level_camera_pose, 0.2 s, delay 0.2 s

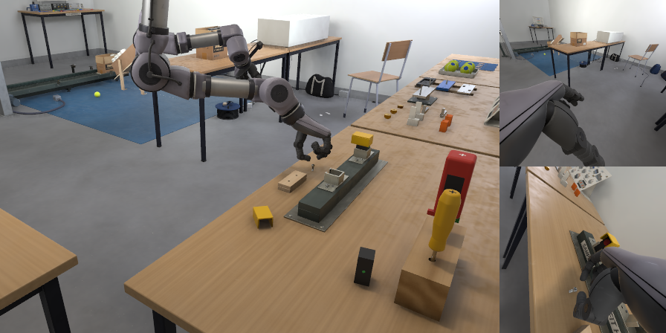R 186 443 981, 8 98 -16, 98 -5 18, 9, tips 15 29 109, 22 63 110, 5 44 74, -11 40 66, -27 38 60. L 41 372 1595, 57 79 23, 41 -4 -91, 96, tips 15 12 123, 26 -105 124, 5 -106 125, -16 -106 122, -40 -102 103. Base. Camera 475, 1 43 90, 100 -2 0
R546611495508598484598495518009t500500500i500500500m500500500r500500500l500500500 L510593649557579523541496409096t500500500i500500500m500500500r500500500l500500500 B500500500

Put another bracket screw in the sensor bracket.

R547614495508598485598495519009i499499500l500500499
